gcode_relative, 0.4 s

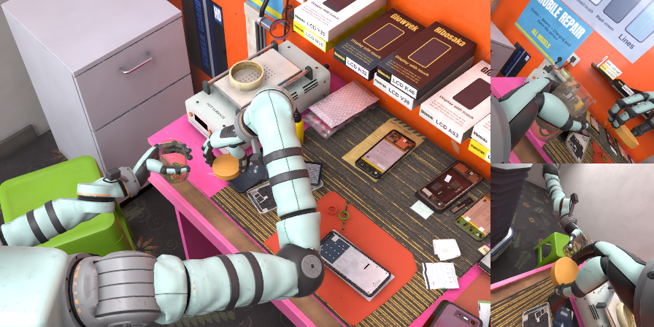R 460 -342 177, 0 -1 -100, 28 96 -1, 49, tips 13 8 105, 17 70 105, 3 69 105. L 502 -250 143, 1 -100 2, -100 -1 3, 29, tips 13 -11 106, 18 -56 104, 4 -50 105. Camera -422 -506 1262, 63 9 -77, 7 -100 -6

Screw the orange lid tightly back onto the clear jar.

T1 G91 G1 X12.5 Y36.6 Z22.4 A0.1 B-0.2 C15.6 S34.7
T1 M100 (thumb) -1.1 0.8 -0.9
T2 G91 G1 X0.0 Y0.0 Z0.0 A0.0 B0.0 C0.0 S14.5
